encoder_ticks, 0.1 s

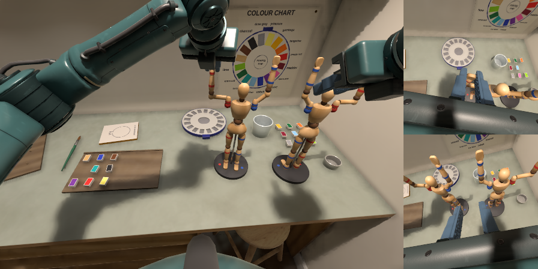R joints 98 69 -63 134 78 -90 58, 427 -244 392, 70 6 -71, 9 -100 0, 31. L joints 90 9 -65 89 49 -94 58, 574 -28 379, 69 -13 -71, -19 -98 0, 16. Torso joints 414. Base. Head 0 41. Camera 114 0 550, 75 0 -66, 0 -100 0
3168,2830,1331,3571,2931,1022,2710,31,3078,2156,1307,3055,2604,981,2704,16,414,0,0,2048,2047,2517

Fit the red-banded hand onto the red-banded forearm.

3168,2829,1331,3571,2930,1022,2710,31,3077,2155,1307,3054,2604,981,2704,30,414,0,0,2048,2047,2517
